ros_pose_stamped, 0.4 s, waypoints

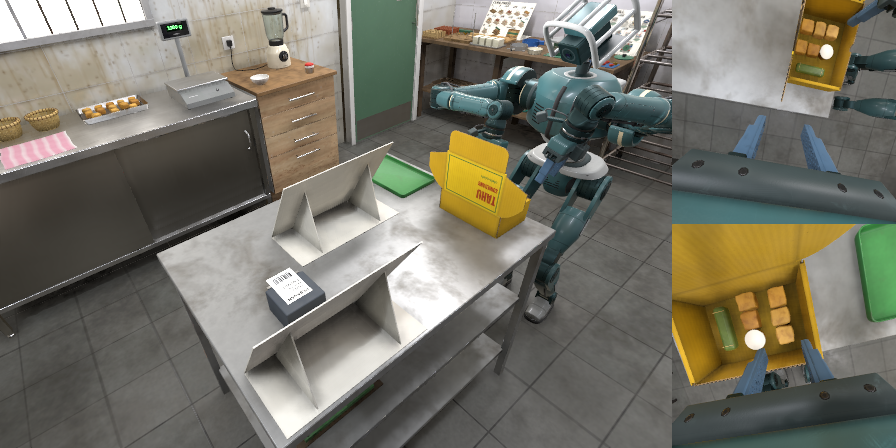R 458 -61 950, 25 -2 -97, -3 -100 1, 47. L 585 211 1097, 2 -24 -97, -100 4 -3, 50. Base. Camera 1543 588 1634, -46 -65 -60, -79 61 -6
right_pose: {position: {x: 0.4578, y: -0.0613, z: 0.9500}, orientation: {x: 0.992, y: -0.016, z: 0.124, w: 0.006}}
right_gripper: {position: 0.0473}
left_pose: {position: {x: 0.5848, y: 0.2106, z: 1.0970}, orientation: {x: 0.686, y: -0.718, z: 0.094, w: 0.077}}
left_gripper: {position: 0.0499}
base: {forward: 0.0000, left: 0.0000, turn_left: 0.000}

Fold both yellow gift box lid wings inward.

right_pose: {position: {x: 0.4767, y: -0.1050, z: 0.9945}, orientation: {x: 0.968, y: -0.235, z: 0.076, w: -0.040}}
right_gripper: {position: 0.0503}
left_pose: {position: {x: 0.5905, y: 0.1684, z: 1.0764}, orientation: {x: 0.687, y: -0.716, z: 0.095, w: 0.074}}
base: {forward: 0.0000, left: 0.0001, turn_left: 0.000}
